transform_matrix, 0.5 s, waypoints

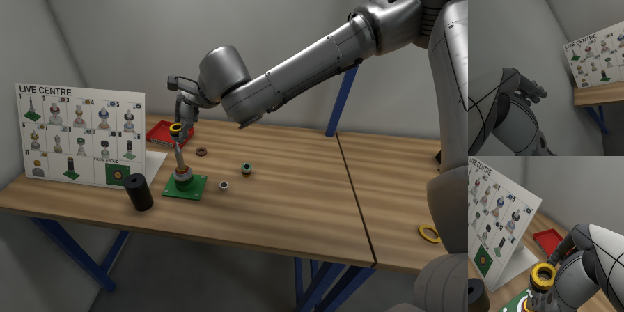R 632 -58 214, 0 39 -92, 100 0 0, 22, tips 14 24 134, 16 75 135, 7 48 68, -11 46 60. L 460 524 500, 0 0 -100, -100 0 0, 104, tips 9 10 133, 25 -112 135, 7 -113 135, -11 -113 131. Base. Head -20 41. Camera 133 -27 557, 70 -26 -66, -34 -94 0
right matrix: 0.001 1.000 -0.004 0.632 0.921 0.000 0.390 -0.058 0.390 -0.004 -0.921 0.214; gripper: 0.022; thumb: 0.014 0.024 0.134; index: 0.016 0.075 0.135; middle: 0.007 0.048 0.068; ring: -0.011 0.046 0.060
left matrix: 0.000 -1.000 -0.002 0.460 -1.000 0.000 -0.001 0.524 0.001 0.002 -1.000 0.500; gripper: 0.104; thumb: 0.009 0.010 0.133; index: 0.025 -0.112 0.135; middle: 0.007 -0.113 0.135; ring: -0.011 -0.113 0.131
base: 0.000 0.000 0.000
head: -0.351 0.724

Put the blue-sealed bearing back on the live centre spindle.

right matrix: 0.001 1.000 0.001 0.637 0.920 -0.002 0.392 -0.049 0.392 0.000 -0.920 0.179; gripper: 0.007; thumb: 0.016 0.046 0.128; index: 0.019 0.052 0.129
left matrix: 0.000 -1.000 -0.003 0.460 -1.000 0.000 -0.001 0.523 0.001 0.003 -1.000 0.501
